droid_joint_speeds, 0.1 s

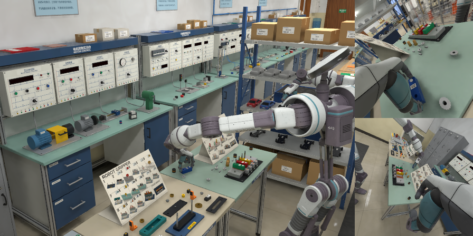R joints 108 74 -97 97 125 -72 -62, 598 -401 383, 0 0 -100, 17 99 0, 22, tips 24 29 133, 25 88 135, 9 54 92. L joints 84 53 -111 54 145 -64 -109, 675 508 32, 0 1 -100, -6 100 1, 52, tips 21 -9 153, 21 -107 155, 9 -55 79. Torso joints 559. Base. Camera -1105 1653 1169, 81 -49 -34, -52 -86 0

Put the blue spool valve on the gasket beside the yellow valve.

[0.01, 0.02, 0.01, 0.03, 0.00, 0.00, 0.01, 0.82, 0.000, 0.000, 0.000, 0.000, 0.000, 0.000, 0.000, 0.000, 0.000, 0.11, 0.21, 0.30, 0.34, -0.40, -0.15, 0.25, 0.69, 0.000, 0.000, 0.000, 0.000, 0.000, 0.000, 0.000, 0.000, 0.000, -0.002, 0.000, 0.000, 0.00]
